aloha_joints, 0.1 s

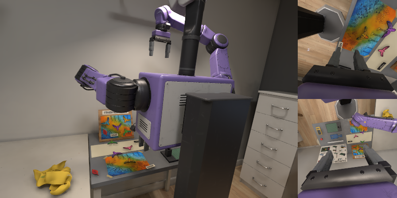R joints 154 19 75 80 94 140 -171, 356 -48 643, 0 0 -100, 0 100 0, 94. L joints 100 22 57 132 -83 -73 50, 271 47 130, 0 0 -100, 99 16 0, 41. Torso joints 835. Base. Camera -390 379 560, 87 -45 -21, -44 -89 8
[1.750, 0.376, 0.992, 2.299, -1.441, -1.276, 0.872, 0.44, 2.690, 0.336, 1.316, 1.394, 1.647, 2.443, -2.988, 1.00, 0.835, 0.000, 0.000, 0.000]

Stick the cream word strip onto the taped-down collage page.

[1.563, 0.226, 0.922, 2.159, -1.634, -1.236, 0.904, 0.44, 2.688, 0.338, 1.318, 1.398, 1.648, 2.440, -2.982, 1.00, 0.835, 0.000, 0.000, -0.001]
